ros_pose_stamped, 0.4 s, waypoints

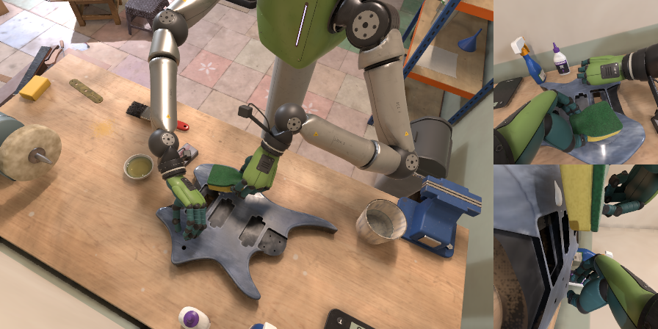R 679 235 69, 69 40 -60, -41 90 13, 21, tips 16 31 123, 21 65 125, 4 70 124, -12 69 122, -28 71 109. L 499 239 101, 20 -33 -92, -83 -55 2, 32, tips 14 -17 125, 24 -65 126, 6 -64 127, -10 -41 65, -22 -39 59. Camera 750 473 788, -38 -33 -86, -73 68 7
right_pose: {position: {x: 0.6793, y: 0.2354, z: 0.0693}, orientation: {x: -0.162, y: 0.880, z: 0.149, w: 0.422}}
right_gripper: {position: 0.0209}
right_thumb: {thumb_x: 0.0156, thumb_y: 0.0314, thumb_z: 0.1228}
right_index: {index_x: 0.0206, index_y: 0.0650, index_z: 0.1245}
right_middle: {middle_x: 0.0040, middle_y: 0.0695, middle_z: 0.1242}
right_ring: {ring_x: -0.0120, ring_y: 0.0694, ring_z: 0.1216}
right_little: {little_x: -0.0277, little_y: 0.0711, little_z: 0.1091}
left_pose: {position: {x: 0.4993, y: 0.2385, z: 0.1008}, orientation: {x: 0.865, y: -0.461, z: 0.170, w: 0.100}}
left_gripper: {position: 0.0323}
left_thumb: {thumb_x: 0.0145, thumb_y: -0.0170, thumb_z: 0.1252}
left_index: {index_x: 0.0238, index_y: -0.0649, index_z: 0.1261}
left_middle: {middle_x: 0.0062, middle_y: -0.0638, middle_z: 0.1268}
left_ring: {ring_x: -0.0099, ring_y: -0.0407, ring_z: 0.0650}
left_little: {little_x: -0.0216, little_y: -0.0393, little_z: 0.0586}

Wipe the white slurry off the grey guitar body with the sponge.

right_pose: {position: {x: 0.6797, y: 0.2354, z: 0.0593}, orientation: {x: -0.161, y: 0.879, z: 0.148, w: 0.424}}
right_gripper: {position: 0.0277}
right_thumb: {thumb_x: 0.0146, thumb_y: 0.0256, thumb_z: 0.1250}
right_index: {index_x: 0.0206, index_y: 0.0681, index_z: 0.1258}
right_middle: {middle_x: 0.0040, middle_y: 0.0685, middle_z: 0.1256}
right_ring: {ring_x: -0.0121, ring_y: 0.0693, ring_z: 0.1216}
right_little: {little_x: -0.0276, little_y: 0.0712, little_z: 0.1091}
left_pose: {position: {x: 0.4993, y: 0.2382, z: 0.1009}, orientation: {x: 0.862, y: -0.466, z: 0.172, w: 0.101}}
left_gripper: {position: 0.0169}
left_thumb: {thumb_x: 0.0154, thumb_y: -0.0263, thumb_z: 0.1241}
left_index: {index_x: 0.0232, index_y: -0.0597, index_z: 0.1249}
left_middle: {middle_x: 0.0066, middle_y: -0.0587, middle_z: 0.1243}
left_ring: {ring_x: -0.0100, ring_y: -0.0407, ring_z: 0.0647}
left_little: {little_x: -0.0212, little_y: -0.0394, little_z: 0.0582}
